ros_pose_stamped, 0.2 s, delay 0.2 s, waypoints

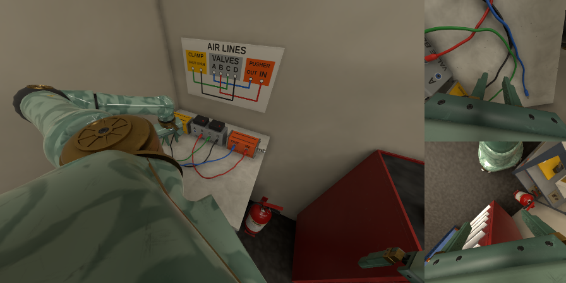R 389 -134 177, 0 0 -100, 0 100 0, 110. L 178 589 92, 0 13 -99, -100 -2 -1, 33. Base. Head 59 45. Camera 89 70 576, 37 61 -70, 85 -52 0
right_pose: {position: {x: 0.3887, y: -0.1341, z: 0.1769}, orientation: {x: 0.000, y: -1.000, z: 0.000, w: 0.001}}
right_gripper: {position: 0.1100}
left_pose: {position: {x: 0.1781, y: 0.5893, z: 0.0916}, orientation: {x: -0.711, y: 0.700, z: 0.043, w: 0.047}}
left_gripper: {position: 0.0325}
base: {forward: 0.0000, left: 0.0000, turn_left: 0.000}
head: {pan: 1.024, tilt: 0.781}

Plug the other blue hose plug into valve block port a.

right_pose: {position: {x: 0.3881, y: -0.1341, z: 0.1776}, orientation: {x: 0.000, y: -1.000, z: 0.000, w: 0.000}}
left_pose: {position: {x: 0.0894, y: 0.6550, z: 0.0916}, orientation: {x: -0.835, y: 0.546, z: 0.053, w: 0.036}}
left_gripper: {position: 0.0335}
base: {forward: 0.0003, left: 0.0001, turn_left: -0.001}
head: {pan: 1.023, tilt: 0.780}
